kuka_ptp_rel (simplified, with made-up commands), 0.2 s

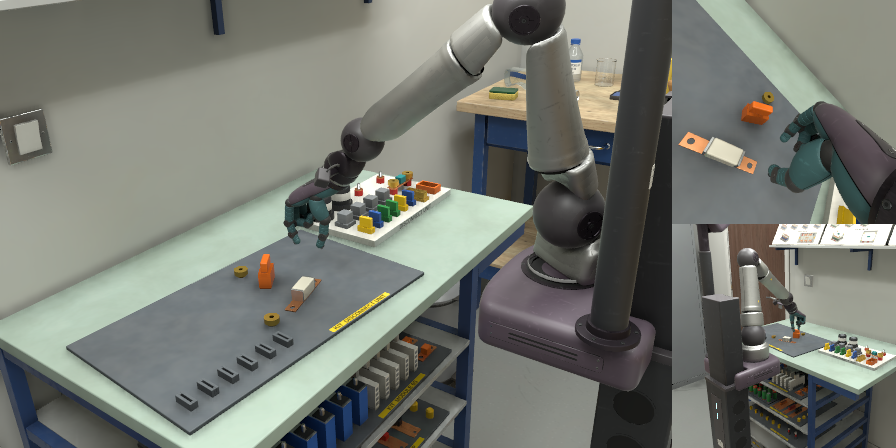R joints -56 18 -41 117 23 13 -11, 498 155 95, 0 0 -100, 99 17 0, 21, tips 14 22 124, 15 72 126, 6 43 74, -10 40 66, -22 39 60. Torso joints 658. Base. Camera -256 1037 654, 56 -72 -41, -80 -60 -4

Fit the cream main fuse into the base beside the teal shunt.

PTP_REL {A1 -3.46, A2 1.66, A3 0.95, A4 0.84, A5 -0.05, A6 -2.36, A7 2.37}
GRIP(20.7)
